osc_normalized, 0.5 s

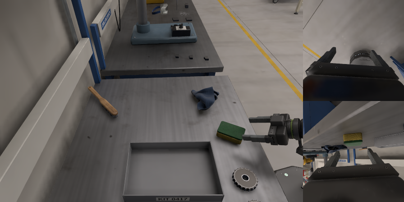R 421 -378 969, 21 -86 -47, 97 24 0, 88. L 641 235 840, 0 0 -100, 0 -100 0, 110. Camera 1010 -242 1547, -50 -57 -65, -72 69 -5

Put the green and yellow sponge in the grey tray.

[0.030, -0.129, -0.216, -0.002, 0.005, 0.051, -0.60, 0.000, -0.001, 0.000, 0.000, 0.000, 0.000, -1.00]
